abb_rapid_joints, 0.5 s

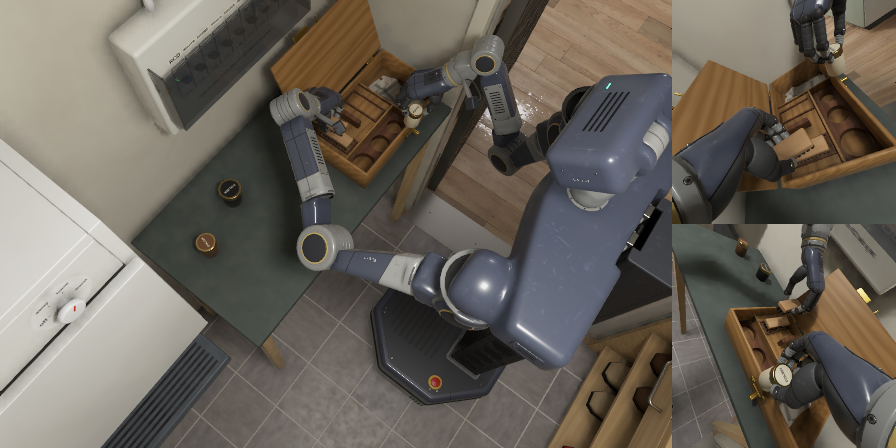R joints 34 25 -21 121 39 -108 -23, 424 -194 1004, 4 3 -100, 81 59 5, 32, tips 15 22 124, 22 68 126, 4 70 125, -12 63 121, -28 65 109. L joints 8 70 -57 52 86 -76 -48, 578 -40 990, -5 -7 -100, -13 99 -6, 29, tips 15 -26 125, 21 -70 125, 5 -70 125, -13 -70 122, -27 -67 110. Torso joints 612. Base. Camera 156 540 2120, 20 -31 -93, -79 -61 3
T_ROB_R: MoveAbsJ [33.5,25.2,-21.3,120.7,39.4,-108.4,-22.8], vmax, fine, tool0;
T_ROB_R: g_MoveTo 32.3;
T_ROB_R: Set_thumb [15.0,21.6,124.4];
T_ROB_R: Set_index [21.8,68.3,125.6];
T_ROB_R: Set_middle [3.8,69.6,125.3];
T_ROB_R: Set_ring [-12.3,62.6,121.4];
T_ROB_R: Set_little [-27.8,64.8,109.4];
T_ROB_L: MoveAbsJ [8.1,70.2,-57.5,51.6,86.1,-75.6,-48.5], vmax, fine, tool0;
T_ROB_L: g_MoveTo 28.8;
T_ROB_L: Set_thumb [15.5,-26.1,124.6];
T_ROB_L: Set_index [21.1,-70.0,124.9];
T_ROB_L: Set_middle [4.6,-69.8,125.0];
T_ROB_L: Set_ring [-13.1,-69.7,121.7];
T_ROB_L: Set_little [-27.3,-67.4,109.5];
Set_torso [611.5];
Set_base [0.0,0.0,0.0];

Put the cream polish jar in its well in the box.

T_ROB_R: MoveAbsJ [33.5,25.3,-21.2,120.8,39.5,-108.6,-22.7], vmax, fine, tool0;
T_ROB_R: g_MoveTo 17.9;
T_ROB_R: Set_thumb [17.0,39.5,120.3];
T_ROB_R: Set_index [20.4,58.0,123.5];
T_ROB_R: Set_middle [4.3,65.0,124.3];
T_ROB_R: Set_ring [-12.3,63.2,121.4];
T_ROB_R: Set_little [-27.8,65.4,109.3];
T_ROB_L: MoveAbsJ [-11.8,75.2,-56.6,30.6,87.9,-73.0,-58.0], vmax, fine, tool0;
T_ROB_L: g_MoveTo 14.0;
T_ROB_L: Set_thumb [16.6,-46.3,119.1];
T_ROB_L: Set_index [20.5,-58.6,122.3];
T_ROB_L: Set_middle [4.8,-63.1,123.0];
T_ROB_L: Set_ring [-12.9,-67.3,121.0];
T_ROB_L: Set_little [-27.3,-67.2,109.5];
Set_base [0.1,0.0,0.0];
